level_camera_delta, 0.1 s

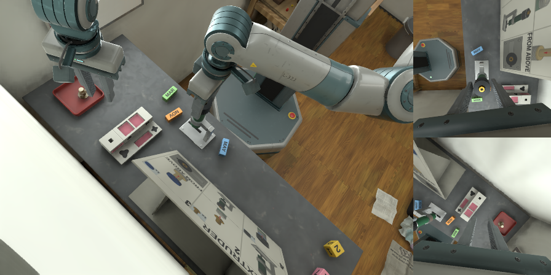R -149 566 319, 0 100 0, -97 0 23, 34. L 100 595 325, 0 100 0, -58 0 -82, 55. Camera 1543, 17 92 36, 98 -18 0

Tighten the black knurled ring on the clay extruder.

R500500500 L500500500500500500500
